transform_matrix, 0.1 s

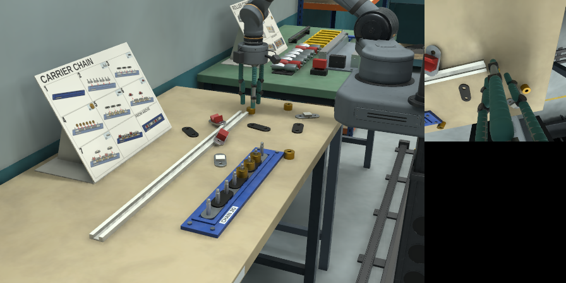R 502 -190 892, 0 1 -100, 50 -87 -1, 46. Base. Camera -81 1454 1471, 37 -84 -39, -91 -41 0
matrix: 0.868 0.496 -0.003 0.502 0.496 -0.868 0.009 -0.190 0.002 -0.009 -1.000 0.892; gripper: 0.046
base: 0.000 0.000 0.000

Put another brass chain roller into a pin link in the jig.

matrix: 0.869 0.496 -0.001 0.502 0.496 -0.869 0.003 -0.191 0.000 -0.003 -1.000 0.891
